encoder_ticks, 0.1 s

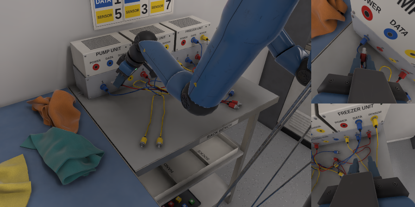R joints 1 4 120 1 -91 0, 543 -224 186, 53 0 -85, -1 -100 -1, 29. L joints -8 16 85 -20 -76 39, 631 214 89, 45 27 -85, 51 -86 0, 18. Torso joints 777. Base. Camera -162 613 629, 65 -48 -59, -58 -82 2
2062,2089,3411,2055,1007,2046,29,1960,2231,3018,1824,1181,2493,18,777,0,0,2048

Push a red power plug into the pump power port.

2061,2089,3411,2054,1007,2046,29,2040,2206,3113,1949,1179,2228,0,777,0,0,2048
